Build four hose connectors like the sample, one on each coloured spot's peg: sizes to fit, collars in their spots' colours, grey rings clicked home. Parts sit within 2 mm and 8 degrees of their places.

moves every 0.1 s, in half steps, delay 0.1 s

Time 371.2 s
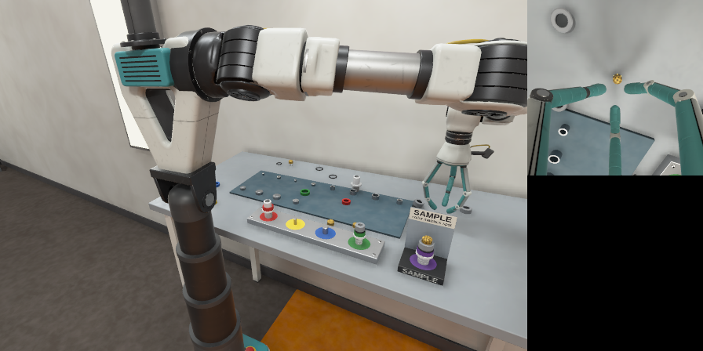C525 R629625438495600498434495425030t500479699i519511699m482511700e585521368

hold
R499502499
hold
hold
hold
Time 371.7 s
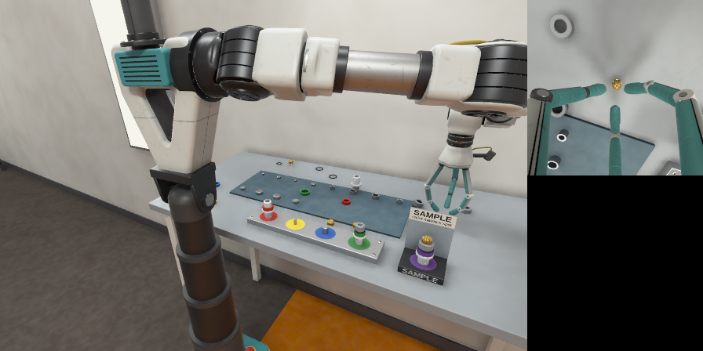C525 R630626437496600498434496425030t500479699i519511699m482511700e585521368

hold
hold
hold
R496498499
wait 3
R499502499t500501500i499499500m501499500
R501506499t500504499i495497499m506497498
R504512496t500501500i499500500m501500500e503498508
R505518494
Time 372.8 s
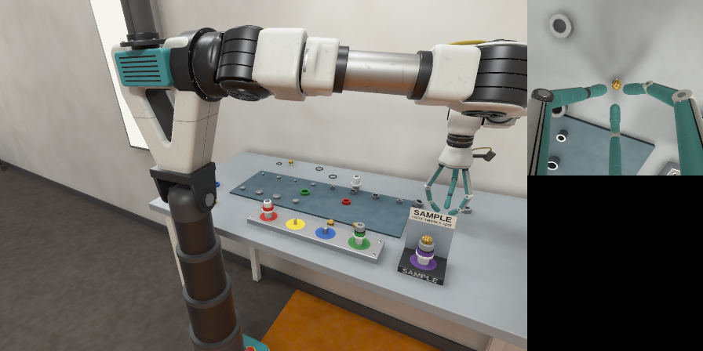C525 R630627437496600498434496425023t500481699i516509699m485509699e585521368

R505524494
R503530494m499500500
R500532497
R497530497
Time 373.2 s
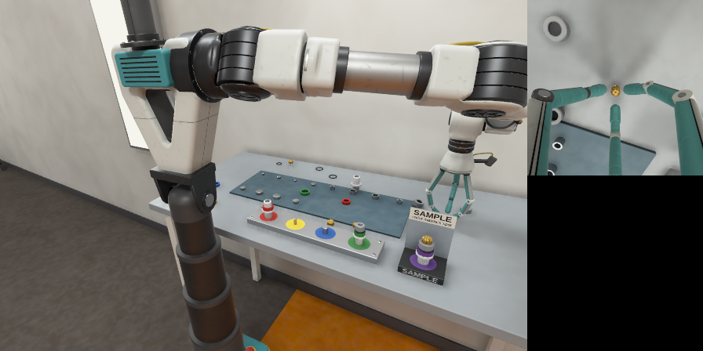C525 R631631437496600498434495425027t500480699i517510699m483510700e586521370

R497522500
R497514500
hold
hold
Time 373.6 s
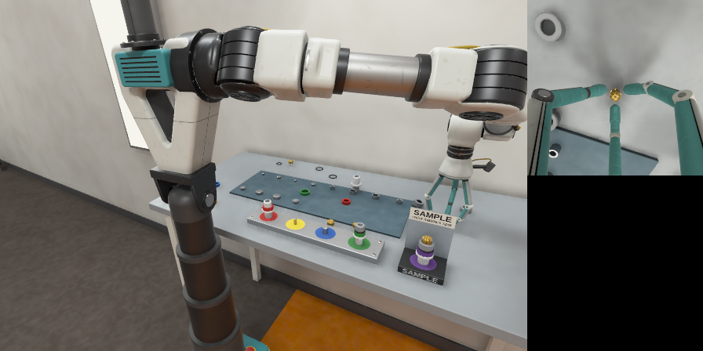C525 R631634437496600498434495425027t500480699i517510699m483510699e586523371

hold
hold
Rt500504500i497498500m503498500
Rt500507498i492495497m509495497
Rt500501500i499499500m501499500
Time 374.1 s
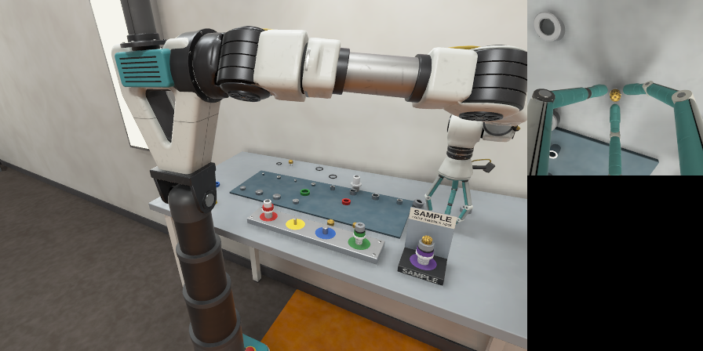C525 R631634437496600498434496425023t500483699i516509699m485509699e586523371

Rt500502499i497498499m503498499
Rt500510497i489494496m512493496
Rt500503501i498499501m502499501
Rt500499501i500500501m500500501
